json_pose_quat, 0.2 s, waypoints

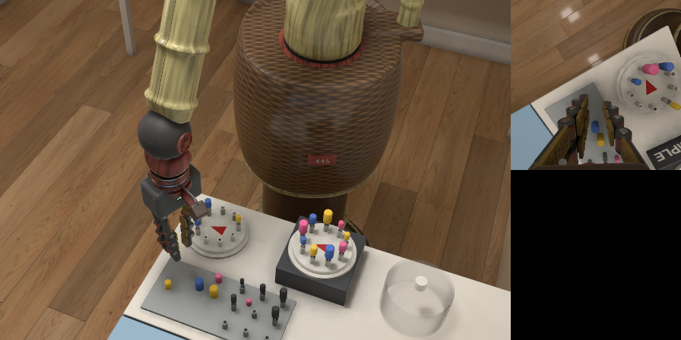R 430 -290 80, 0 0 -100, -64 77 1, 22. Camera 1174 -181 1058, -69 3 -73, 3 100 1
{"arm": {"position": [0.430, -0.290, 0.080], "rotation": [0.002, 0.338, -0.941, -0.002], "gripper": 0.022}}

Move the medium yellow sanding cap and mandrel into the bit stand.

{"arm": {"position": [0.463, -0.305, 0.066], "rotation": [-0.001, 0.395, -0.919, -0.002]}}
